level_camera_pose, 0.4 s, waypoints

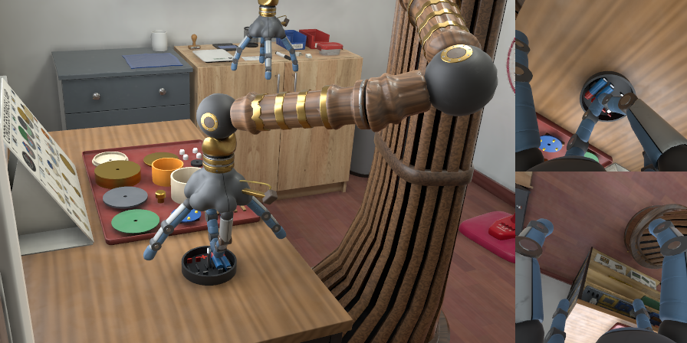R 48 521 2017, 0 100 0, 9 0 -100, 195, tips 0 -110 179, 109 0 179, 0 109 179, -109 0 179. L -55 632 990, 0 100 0, 35 0 -94, 0, tips 0 7 178, 138 0 164, 0 -6 179, -138 0 164. Base. Camera 681, 2 42 91, 100 -4 0
R512630754500600500509500400195t500500500i500500500m500500500r500500500 L486658497500600500535500406000t500500500i500500500m500500500r500500500 B500500500

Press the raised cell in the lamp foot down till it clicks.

L486662498500600500535500406000t500478485i487500508m500532476r512500508
